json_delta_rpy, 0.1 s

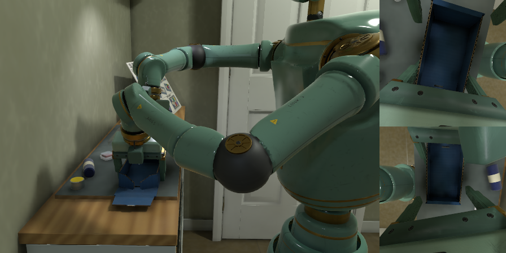R 530 8 78, 0 28 -96, 97 23 7, 107. L 536 101 25, -1 -35 -94, -100 3 0, 95. Base. Camera 424 818 349, -1 -96 -26, -100 1 1

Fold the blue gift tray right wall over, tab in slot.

{"right": {"position": {"x": 1.5, "y": 0.6, "z": -1.2}, "rotation": {"roll": 0.8, "pitch": 0.8, "yaw": -2.5}}, "left": {"grip": 0.81}}
